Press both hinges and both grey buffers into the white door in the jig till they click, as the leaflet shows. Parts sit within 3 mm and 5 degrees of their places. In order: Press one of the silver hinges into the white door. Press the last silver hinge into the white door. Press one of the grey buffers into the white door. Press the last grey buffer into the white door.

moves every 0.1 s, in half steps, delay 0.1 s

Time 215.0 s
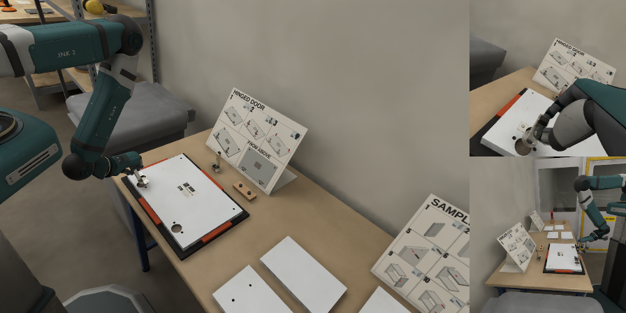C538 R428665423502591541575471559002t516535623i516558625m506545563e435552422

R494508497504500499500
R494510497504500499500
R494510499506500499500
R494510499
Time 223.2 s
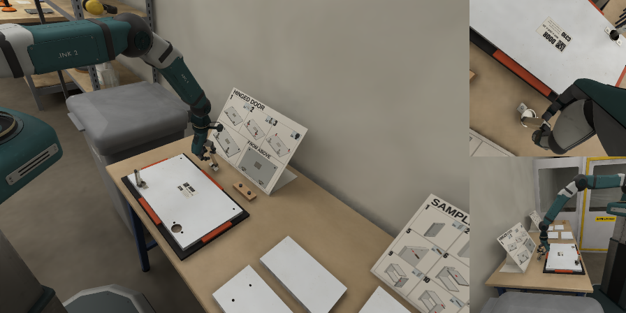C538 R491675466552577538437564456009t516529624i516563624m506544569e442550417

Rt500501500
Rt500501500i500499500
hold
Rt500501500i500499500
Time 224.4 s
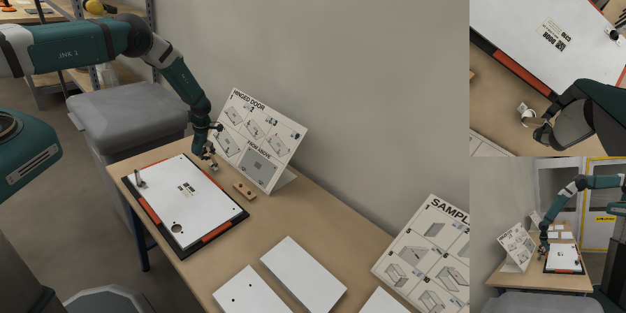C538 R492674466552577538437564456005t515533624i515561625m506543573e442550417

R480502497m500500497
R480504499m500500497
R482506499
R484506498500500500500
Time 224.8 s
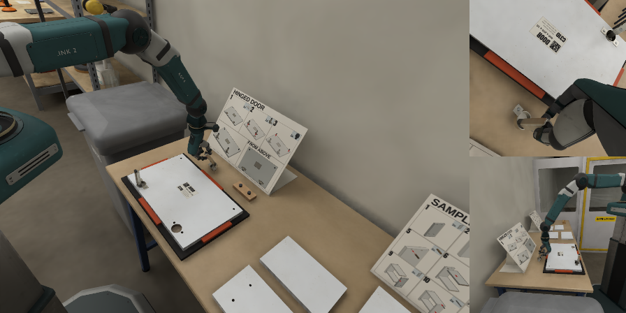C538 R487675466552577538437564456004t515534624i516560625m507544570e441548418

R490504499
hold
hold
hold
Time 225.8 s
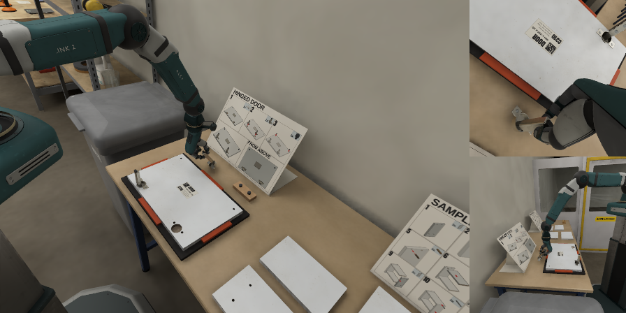C538 R486673465552577538437564456002t516535624i516559625m507544566e440545418

R488448458513538494500m500501498
R483476437519556493500
R480492429523564493500
R480496429527566494500
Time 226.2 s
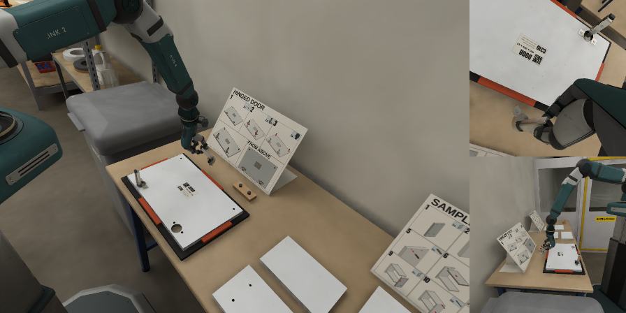C538 R484662457564571530431570480002t516535624i516559625m507545563e439530415

R481500431527566496500
R481500431529566498500
R483500431531564498500
R483498431532562500500
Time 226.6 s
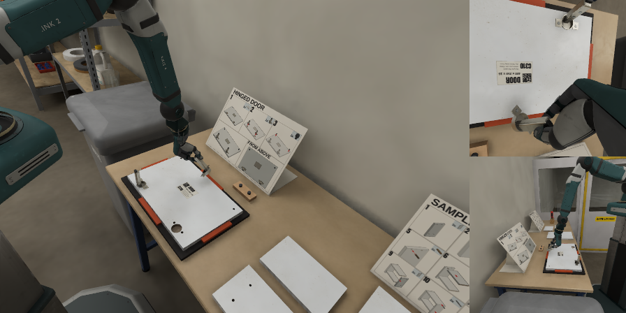C538 R480662441576565509436571528002t516535624i516559625m507545563e440523410

R483498431532562500500
R485500431534562503500
R487500432536562503500
R487498432536560503500
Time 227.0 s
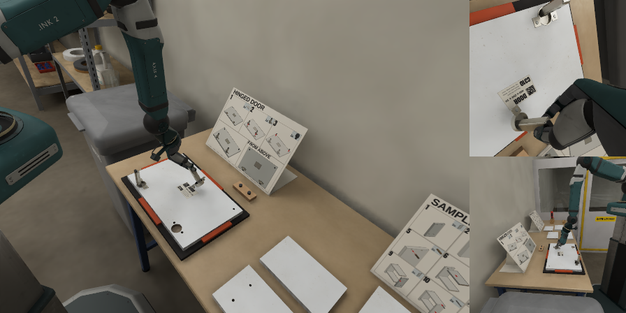C538 R477661426575566489458559569002t516535624i516559625m507545563e443521406

R487498432538560503500
R489498432538558503500
R489498432540558504500
R489498432540558504500
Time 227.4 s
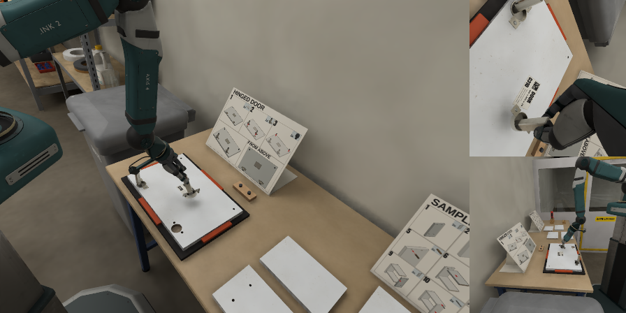C538 R473661411565573477494535594002t516535624i516559625m507545563e449523401

R489498432542556502500
R489498432542556500500
R489498432544556500500
R489498432544554500500
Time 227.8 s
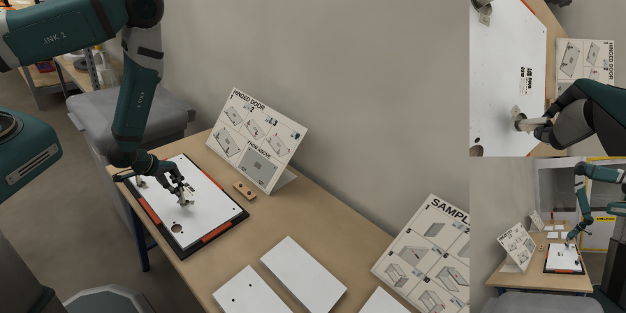C538 R470661397553582476534505594002t516535624i516559625m507545563e457529394

R490502430543552498500
R489506432537548497500
R490516442525534497500
R492522456510520499500
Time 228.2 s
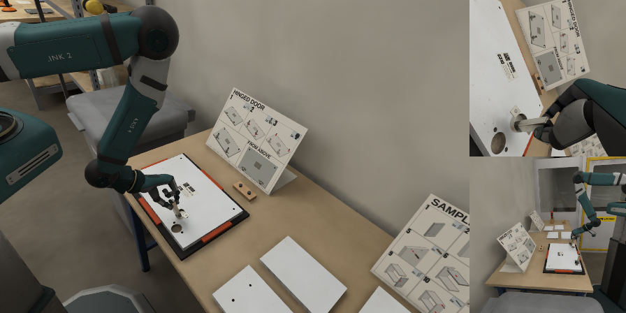C538 R468662383545588485566479572002t516535624i516559625m507545563e465541384

R495516475
hold
R500500498498500498500
hold
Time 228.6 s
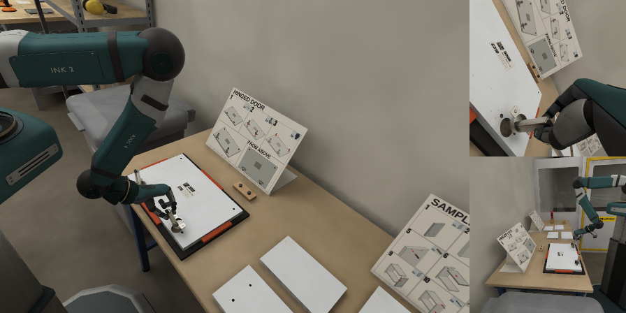C538 R466665378544589484573475564002t516535624i516559625m507545563e468547379

hold
R500500500
R496504499500500498500
R494506501499498496500
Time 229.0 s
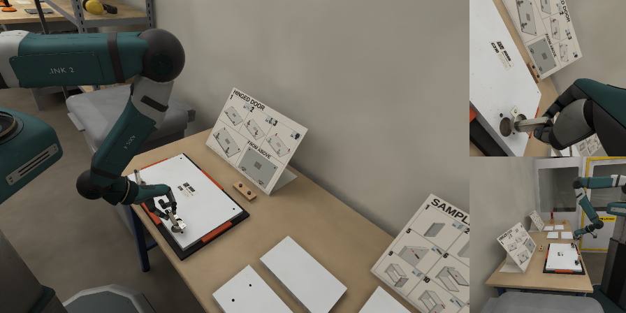C538 R466665378545588484572475564002t516535624i516559625m507545563e468548379

R494508501499496496500
R494508501499496494500
R492508501499496494500
R492510501499496496500
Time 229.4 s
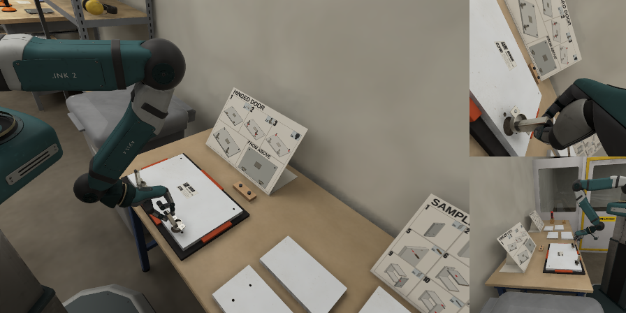C538 R465666378548586485570473566002t516535624i516559625m507545563e468552380

R494510501498498498500
R498510500
R498508500
R494504497
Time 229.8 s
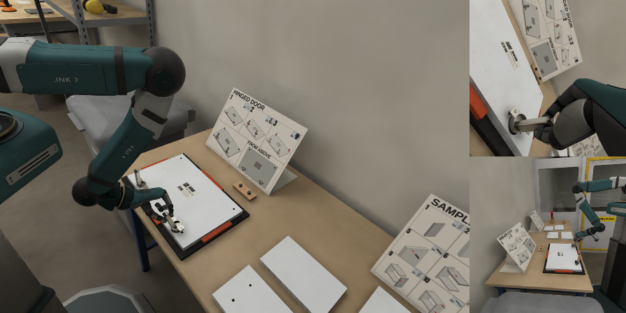C538 R464669378550585484568472568002t516535624i516559625m507545563e468556380

R492500497
R492500497
R498500498499500504500
R506500499496502512500
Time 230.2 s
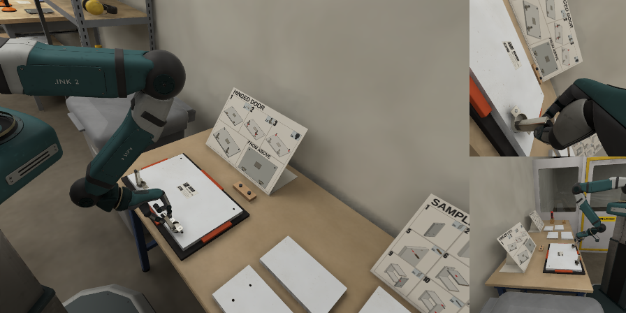C538 R463669377550585484569473567002t516535624i516559625m507545563e468558380

R512498502496502518500
R514498502496502518500
R514498502496502518500
R514498502496502518500
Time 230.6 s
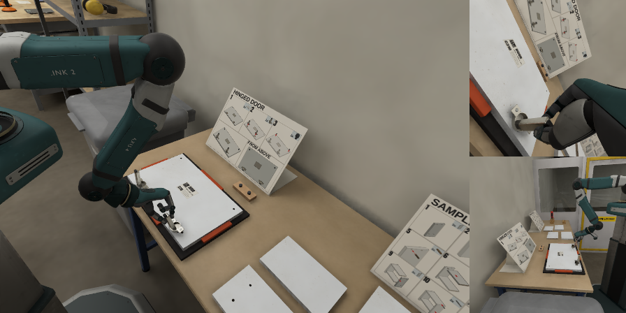C538 R465669377539590481572482567002t516535624i516559625m507545563e468549379

R514498504495502520500
R514500504496502518500
R512500504496500514500
R510502503497500510500
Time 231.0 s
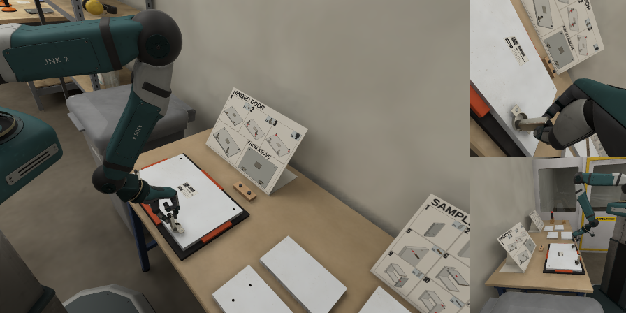C538 R468669378528593478574494567002t516535624i516559625m507545563e467540379

R508504503497500508500
R504506503499500506500
R502506502
R500508500
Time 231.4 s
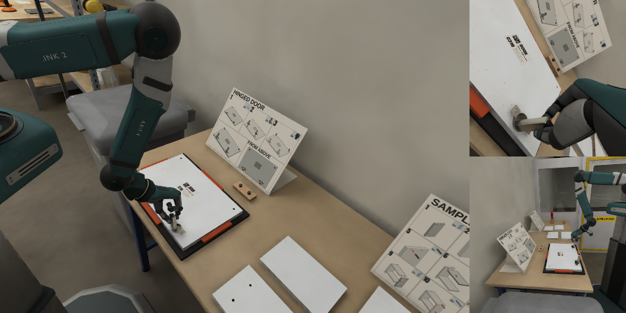C538 R469670379523594476574499567002t516535624i516559625m507545563e466537379

R500510500
R500510500
R500498500
hold
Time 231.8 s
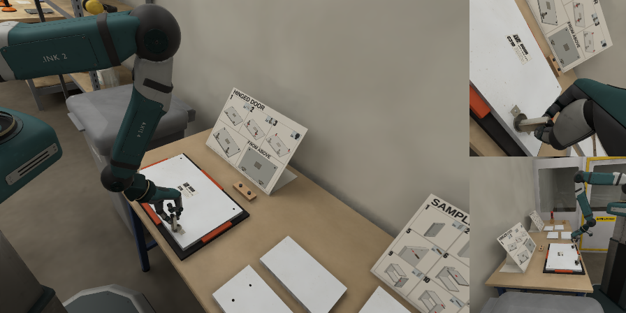C538 R469671379523594476574498567002t515536624i516559625m507545563e466538379

hold
R498500500
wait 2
Rt501507498i501492497
Rt500502500i500498500
R498498500t500498500i500501500
Rt500496500i500503500
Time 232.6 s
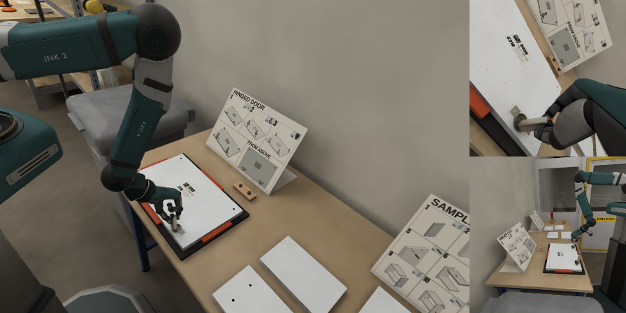C538 R469671379523594476574499567003t515535624i516560625m507545563e466537379

Rt500493500i500506500m500500501
Rt500484500i500517499m500500502
Ri500514500m500499507
Rt500490500m500500506
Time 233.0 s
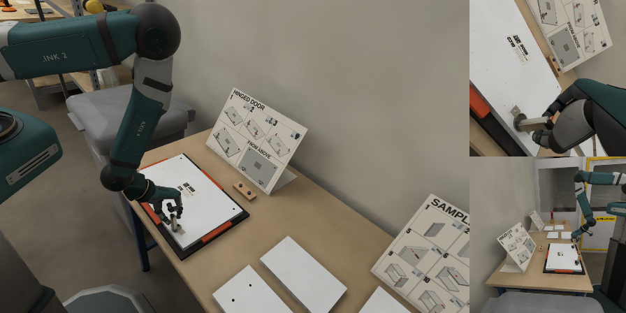C538 R469671379523594476574499567015t515527624i516568626m507545564e466537379

Ri500502500m499500506
Rm499500505
R500492500m500499504
R502468500
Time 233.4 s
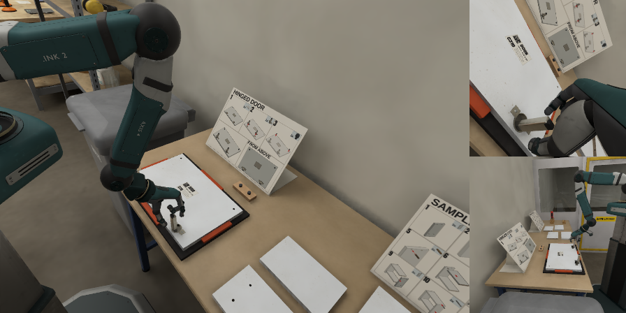C538 R469671379523594476574499567029t515517624i516577625m506544572e466537379

R502446500
R500436498
R498442498
R500468498
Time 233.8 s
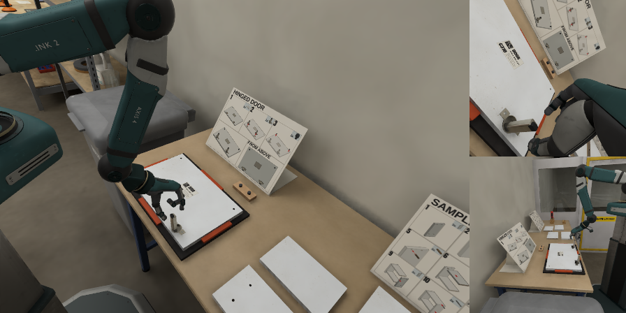C538 R469661379523594476574498567028t515517624i516577625m506543574e463526378

hold
hold
R500500500
hold
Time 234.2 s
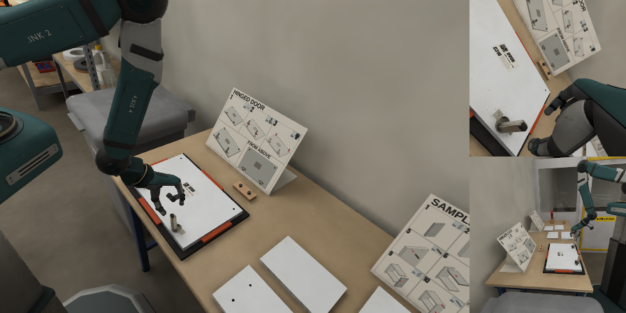C538 R469657378523594476574499567028t515517624i516577625m506543574e461522377

Rt500495501i499506501
Rt500486501i499516501
Rt500477500i500523499
Rt500477498i500521497
Rt500484498
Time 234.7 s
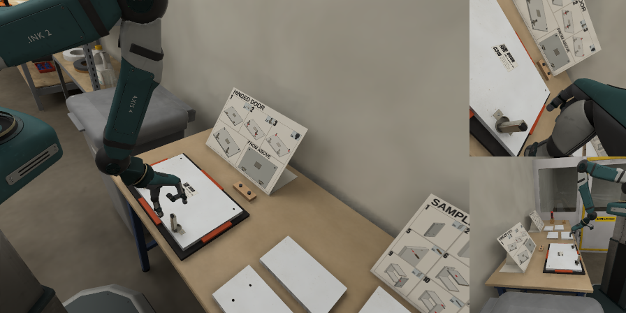C538 R469657379523594476574499567050t515504625i515593626m506543574e461522377

hold
hold
hold
hold
R529484522500498500500t500514501i500485501
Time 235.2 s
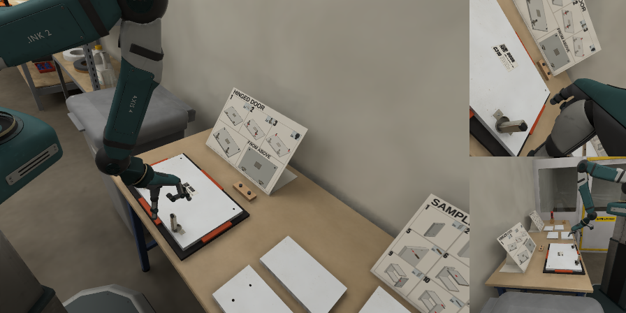C538 R469657379523594476574499567072t515488623i515605623m506543574e461522377

R560470545502496502500t500516500i500482497
R579478559502494502500t500514498i500484494
R584500562502494500500t500510492i501486483
R586520564502496500500t501512485i502489487
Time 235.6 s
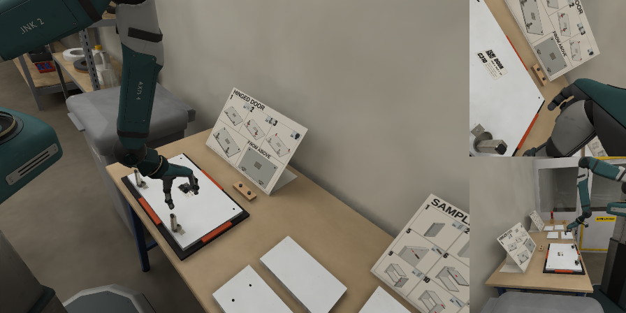C538 R479653386523595478573499569047t515503623i515587621m506543574e457515379

R584534564504496501500t501510485i502490491
R580540564t501511490i501491498
R578542561502498500500t500511496i500495500
R579542559502498500500t500506499i500495500
